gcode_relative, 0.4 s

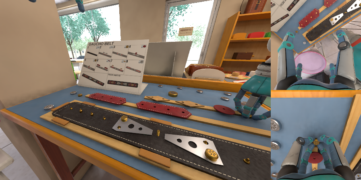R 482 -303 874, 0 0 -100, -57 82 0, 16, tips 0 -14 124, 15 0 124, 0 16 124, -14 0 124. L 394 239 1182, 0 0 -100, 0 -100 0, 126, tips 0 73 123, 73 0 123, 0 -73 123, -73 0 123. Base. Camera 168 18 1060, 91 18 -38, 19 -98 0

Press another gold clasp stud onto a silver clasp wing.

T1 G91 G1 X-0.5 Y0.1 Z14.7 A0.0 B0.0 C0.0 S0.0
T1 M100 (thumb) 0.0 2.1 -0.8
T1 M100 (middle) 0.0 -3.1 -0.8
T1 M100 (ring) 1.0 0.0 -0.8
